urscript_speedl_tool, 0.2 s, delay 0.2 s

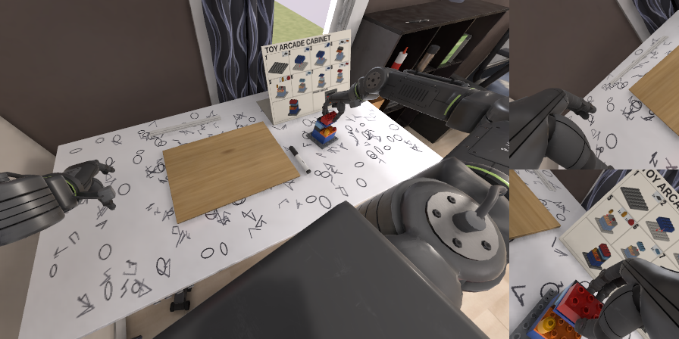R 283 458 568, -1 100 -1, -58 0 81, 26, tips 13 19 104, 21 57 106, 4 58 105, -9 36 47, -18 35 43. L -335 377 216, -7 99 16, 39 17 -90, 81, tips 12 8 104, 20 -86 105, 5 -87 105, -9 -34 55, -18 -33 50. Base. Head -33 55. Camera 1282, 0 82 58, 100 0 0

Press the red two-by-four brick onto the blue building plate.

speedl(in_tool([0.001, -0.003, 0.015, 0.00, 0.00, 0.00]), a=5) # right
rq_move(220) # right
set_thumb([0.000, 0.000, 0.000]) # right
set_index([0.000, 0.000, 0.000]) # right
set_middle([0.000, 0.000, 0.000]) # right
set_ring([0.000, 0.000, 0.000]) # right
set_little([0.000, 0.000, 0.000]) # right
speedl(in_tool([0.000, 0.000, 0.000, 0.00, 0.00, 0.00]), a=5) # left
rq_move(0) # left
set_thumb([0.000, 0.000, 0.000]) # left
set_index([0.000, 0.000, 0.000]) # left
set_middle([0.000, 0.000, 0.000]) # left
set_ring([0.000, 0.000, 0.000]) # left
set_little([0.000, 0.000, 0.000]) # left
set_base([0.000, 0.000, 0.00])
set_head([0.00, 0.00])
